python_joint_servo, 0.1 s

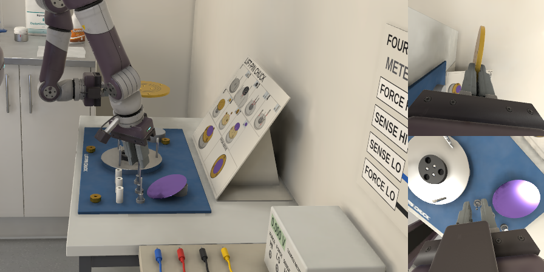R joints 0 28 54 74 55 19 -104, 488 -130 70, 21 27 -94, 80 -61 1, 22. L joints 25 41 81 69 -17 -100 -93, 468 310 118, 99 15 -1, 1 0 100, 8. Torso joints 842. Base. Camera 384 -1461 642, 18 92 -35, 98 -16 8
right.servo_j([0.003, 0.485, 0.940, 1.297, 0.957, 0.332, -1.823])
right.gripper.move(0.022)
left.servo_j([0.441, 0.710, 1.409, 1.211, -0.296, -1.746, -1.627])
left.gripper.move(0.008)
torso.move(0.842)
base.move(0.000, 0.000, 0.000)

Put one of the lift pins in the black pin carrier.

right.servo_j([0.002, 0.512, 0.983, 1.242, 0.997, 0.322, -1.864])
left.servo_j([0.441, 0.716, 1.410, 1.204, -0.297, -1.757, -1.628])
left.gripper.move(0.000)
